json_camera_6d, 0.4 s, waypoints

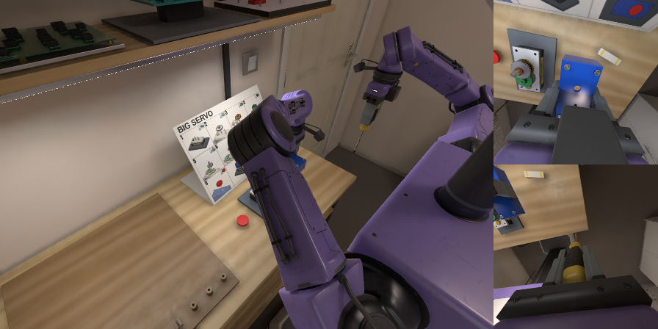R 384 -146 723, -1 73 68, 73 -46 50, 30. L 144 -20 809, 0 73 68, 67 -51 54, 57. Base. Camera 1523, 1 -73 -68
{"right": {"position": [0.384, -0.146, 0.723], "rotation": [-0.681, -0.502, 0.533, 0.732, -0.460, 0.502], "gripper": 0.030}, "left": {"position": [0.144, -0.020, 0.809], "rotation": [-0.745, -0.456, 0.487, 0.667, -0.508, 0.545], "gripper": 0.057}, "base": [0.000, 0.000, 0.000]}

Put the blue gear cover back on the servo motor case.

{"right": {"position": [0.384, -0.146, 0.723], "rotation": [-0.681, -0.502, 0.533, 0.732, -0.460, 0.502], "gripper": 0.020}, "left": {"position": [0.129, -0.045, 0.755], "rotation": [-0.745, -0.455, 0.489, 0.667, -0.508, 0.545], "gripper": 0.047}, "base": [0.000, 0.000, 0.000]}
